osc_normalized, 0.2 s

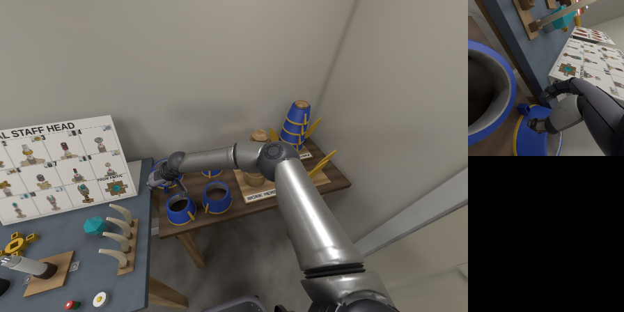R 565 138 69, 37 -3 -93, 7 100 0, 44, tips 13 12 105, 20 68 106, 5 68 105, -8 33 56. Base. Head -15 46. Camera 129 -22 626, 67 -18 -72, -26 -97 0

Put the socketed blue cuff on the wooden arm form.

[0.029, 0.010, -0.103, 0.000, 0.000, 0.000, 0.13, 0.000, 0.010, 0.000, 0.000, -0.036, 0.001, 0.000, -0.028, 0.000, 0.000, 0.009, -0.007, 0.000, 0.000, 0.000, 0.000, 0.000]
